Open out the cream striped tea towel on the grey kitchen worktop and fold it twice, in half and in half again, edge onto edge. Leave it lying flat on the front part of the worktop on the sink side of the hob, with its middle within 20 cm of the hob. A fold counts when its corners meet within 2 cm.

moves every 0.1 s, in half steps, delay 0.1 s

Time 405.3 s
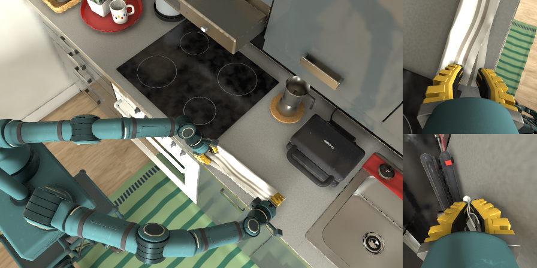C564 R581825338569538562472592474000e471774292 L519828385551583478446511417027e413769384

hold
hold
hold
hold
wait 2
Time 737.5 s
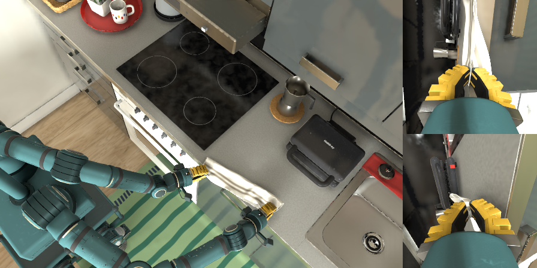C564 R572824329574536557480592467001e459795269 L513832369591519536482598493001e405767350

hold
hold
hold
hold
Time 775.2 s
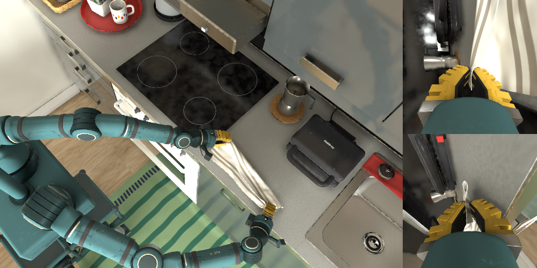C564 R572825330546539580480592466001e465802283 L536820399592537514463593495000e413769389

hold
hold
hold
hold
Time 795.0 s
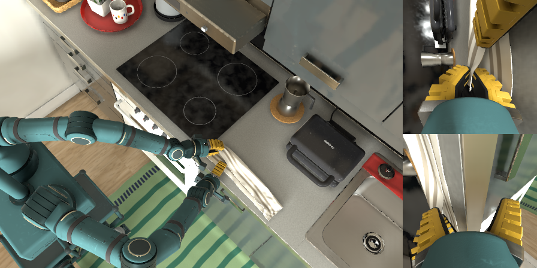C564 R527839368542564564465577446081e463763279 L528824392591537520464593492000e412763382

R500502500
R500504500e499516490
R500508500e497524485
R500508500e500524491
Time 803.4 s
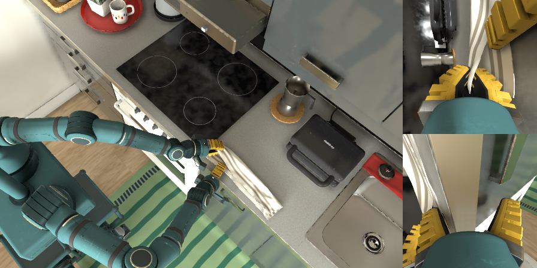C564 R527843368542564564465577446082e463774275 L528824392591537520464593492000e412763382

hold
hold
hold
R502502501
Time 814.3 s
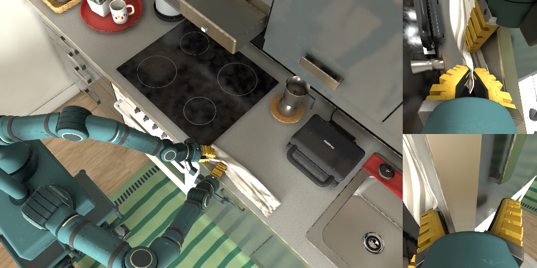C564 R527843368542564564465577446083e463775275 L519825384585551512450586493000e409752380

L499498497
hold
hold
hold
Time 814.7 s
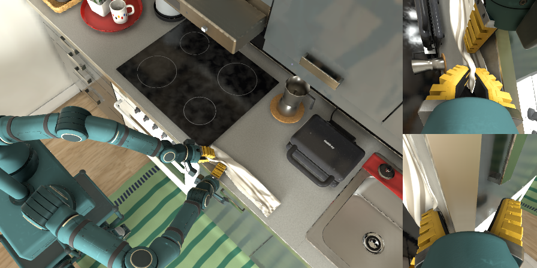C564 R527843368542564564465577446083e463775275 L519825384585550513450586493000e408752380

hold
hold
L500502500
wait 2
L500500500
hold
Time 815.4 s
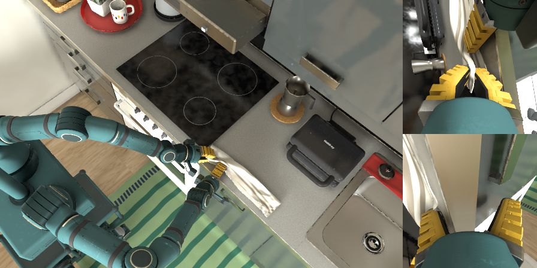C564 R527843368542564564465577446083e463775275 L519825384585550513450586493000e408752380

hold
hold
hold
hold
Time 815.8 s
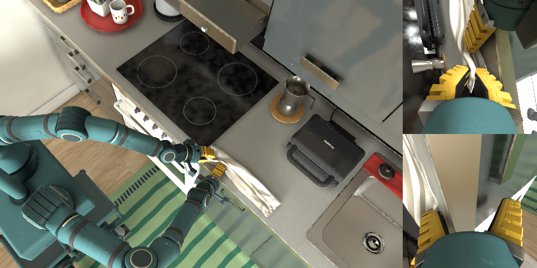C564 R527843368542564564465577446083e463775275 L519825384585550513450586493000e408752380

hold
hold
hold
hold
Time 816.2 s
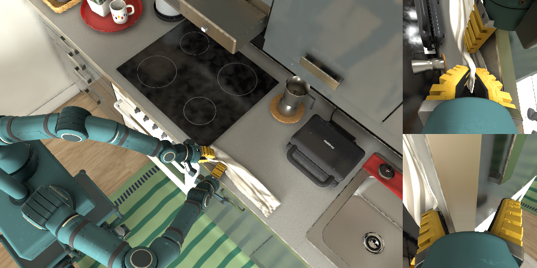C564 R527843368542564564465577446083e463775275 L519825384585550513450586493000e408752380

hold
hold
hold
hold
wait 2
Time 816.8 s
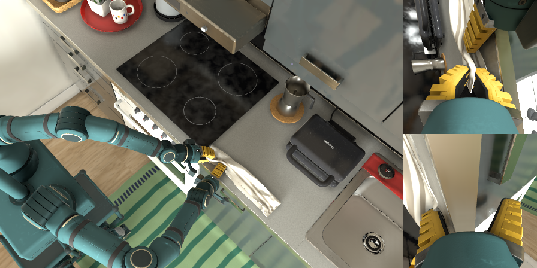C564 R527843368542564564465577446083e463775275 L519825384585550513450586493000e408752380

hold
hold
hold
hold
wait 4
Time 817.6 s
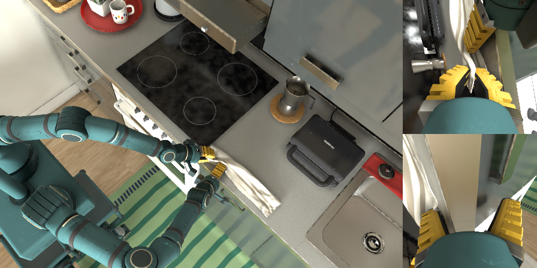C564 R527843368542564564465577446083e463775275 L519825384585550513450586493000e408752380

hold
hold
hold
hold
hold
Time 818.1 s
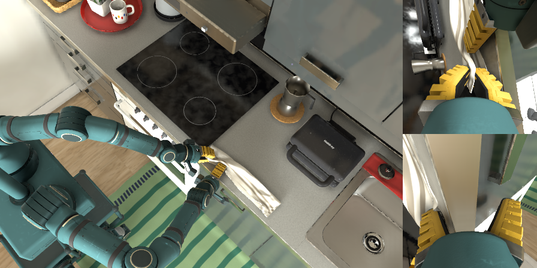C564 R527843368542564564465577446083e463775275 L519825384585550513450586493000e408752380

hold
hold
hold
hold
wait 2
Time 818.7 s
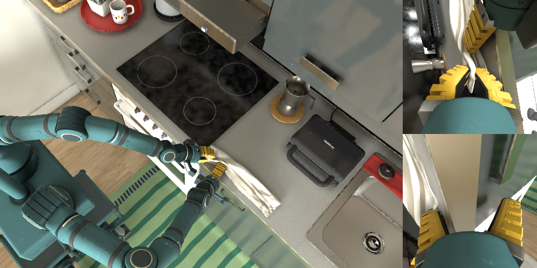C564 R527843368542564564465577446083e463775275 L519825384585550513450586493000e408752380

hold
hold
hold
hold
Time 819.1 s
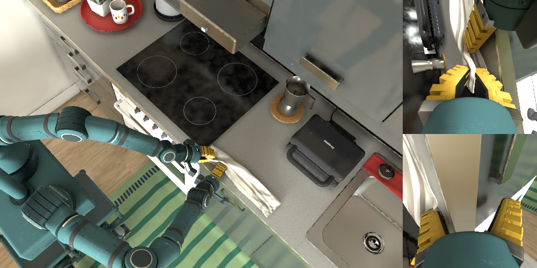C564 R527843368542564564465577446083e463775275 L519825384585550513450586493000e408752380

hold
hold
hold
hold
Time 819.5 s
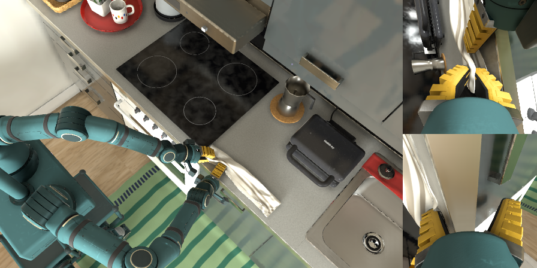C564 R527843368542564564465577446083e463775275 L519825384585550513450586493000e408752380

hold
hold
hold
hold
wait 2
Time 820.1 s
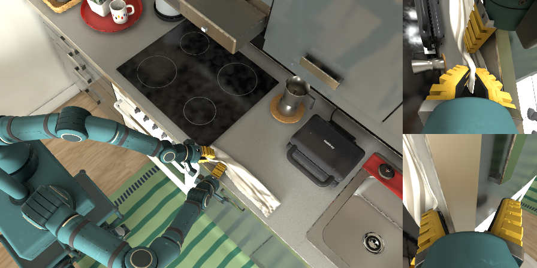C564 R527843368542564564465577446083e463775275 L519825384585550513450586493000e408752380

hold
hold
hold
hold
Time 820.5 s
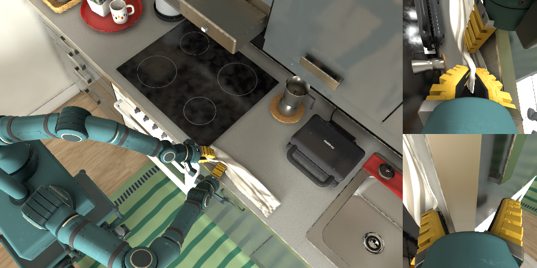C564 R527843368542564564465577446083e463775275 L519825384585550513450586493000e408752380

hold
hold
L500500500498500499514
L500498500
hold
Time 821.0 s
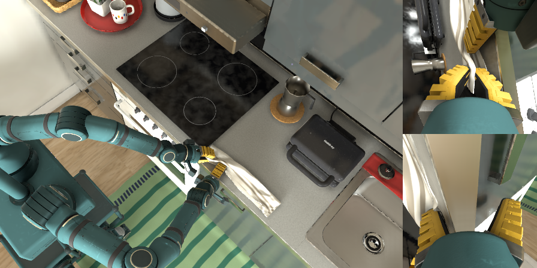C564 R527843368542564564465577446083e463775275 L519825384586550513451587492000e408752380

L500498500
L500498500
L502496501
hold
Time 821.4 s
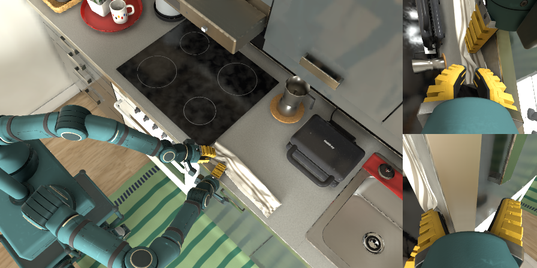C564 R527843368542564564465577446083e463775275 L519825384586550513451587492016e408751381

L500498500
hold
hold
hold
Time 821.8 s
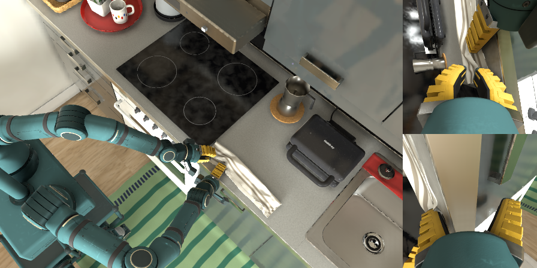C564 R527843368542564564465577446083e463775275 L519824384586550513451587492016e408751381

L496500503
L493500505
L486496513
L481496519
L472494526
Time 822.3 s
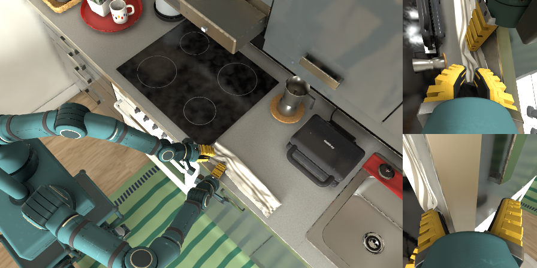C564 R527843368542564564465577446083e463775275 L517824385586550513451587492016e408749382

L467494528
L462488529
L454482530
L444472529
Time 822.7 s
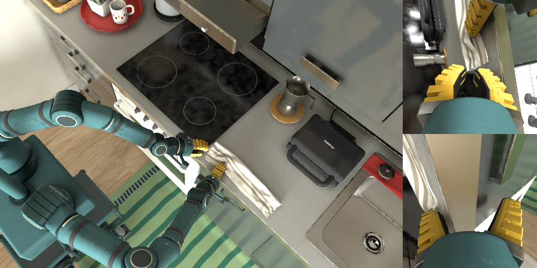C564 R527843368542564564465577446083e463775275 L510822390586550513451587492016e405743390

L436464527e460438528
L427460526499498502500e453434525
L423462520496496503500
L422468515490494506500
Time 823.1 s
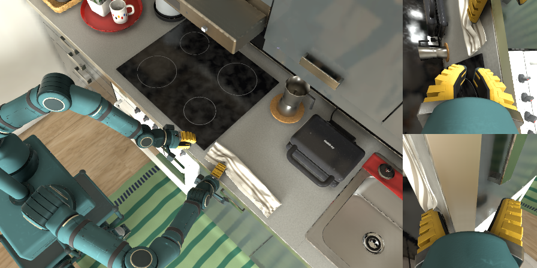C564 R527843368542564565465577447083e463775275 L497815396586550513451587492016e397731397

L418472508486492509500
L418474504484490509500
L426478503484490509500
L442484503486492509500
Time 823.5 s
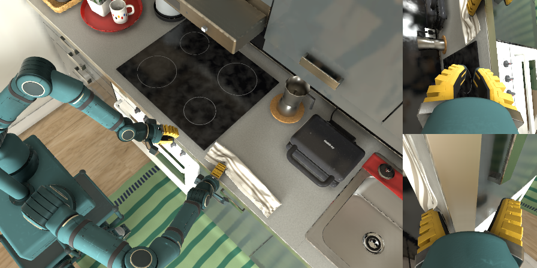C564 R526843368542564564465577447083e463775275 L481809398583555513448583482016e386719402

L462490500491494504500
L482496499496496503500
hold
hold
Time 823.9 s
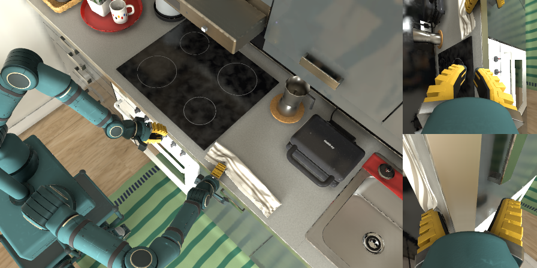C564 R527843368542564564465577446083e463775275 L471806398580558512446580474016e379714404

L500500500
hold
R500498500
R499494497
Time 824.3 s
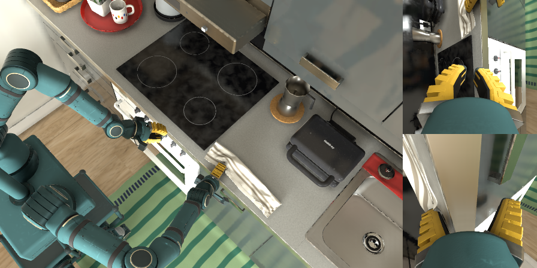C564 R527843368542564564465577446083e463775275 L471806398580559513446580474016e379713404

R496488491
R491484486
R488484480
R485484476500500500469
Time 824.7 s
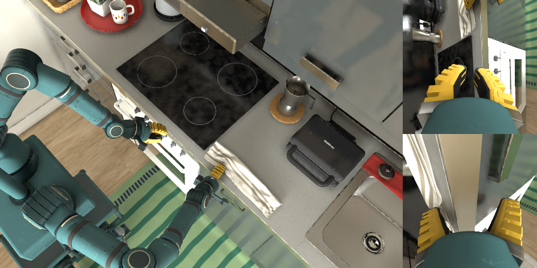C564 R525841366542564564465577446081e461772273 L471806398580559513446580474016e379713404

R488480471
R492476468503502499500
R502468462504504497500e473480470
R510464456504504497500e470492463
